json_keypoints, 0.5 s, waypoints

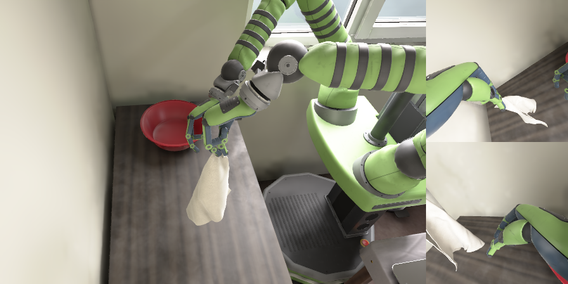R 665 75 1008, 0 68 -73, 100 0 0, 13, tips 17 21 147, 15 65 144, 5 34 82. L 665 236 1178, 0 10 -100, -100 0 0, 0, tips 17 -30 146, 15 -44 145, 7 -37 70. Camera 802 678 1703, -18 -66 -73, -98 18 7
{"right": {"points": [664.2, -6.3, 1095.7, 648.1, 75.3, 1007.6, 681.5, 75.2, 1007.7], "thumb": [16.8, 20.9, 146.6], "index": [15.4, 64.9, 143.8], "middle": [5.2, 33.7, 81.5]}, "left": {"points": [665.5, 224.5, 1297.4, 655.5, 236.4, 1178.0, 675.5, 236.3, 1178.0], "thumb": [16.6, -29.7, 146.3], "index": [14.8, -43.5, 145.1], "middle": [6.9, -37.2, 69.7]}}

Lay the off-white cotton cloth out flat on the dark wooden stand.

{"right": {"points": [664.2, -6.3, 1095.7, 646.6, 75.3, 1007.5, 683.0, 75.2, 1007.7], "thumb": [15.3, 17.4, 146.1], "index": [15.1, 64.9, 143.8], "middle": [6.2, 33.7, 80.5]}, "left": {"points": [665.4, 224.4, 1297.5, 655.5, 236.3, 1178.1, 675.5, 236.2, 1178.1], "thumb": [16.4, -47.9, 144.5], "index": [18.7, -25.4, 135.8], "middle": [7.2, -37.1, 67.3]}}
